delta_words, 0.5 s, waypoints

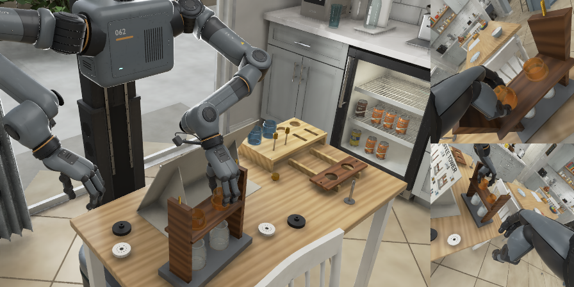R -296 646 829, 0 100 0, 98 0 -18, 41, tips 17 18 124, 26 75 125, 6 76 125, -15 76 121. L 38 734 964, 2 100 1, -62 0 79, 40, tips 17 -22 123, 26 -79 124, 6 -79 125, -14 -43 56. Base. Camera 937, 2 51 86, 100 -3 0

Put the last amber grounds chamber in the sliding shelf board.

R left 1 open 1t500500500i500500500r500500500 L down 14 tipaway 0 close 14t501489498i499505499m500506499r500500500 B500500500
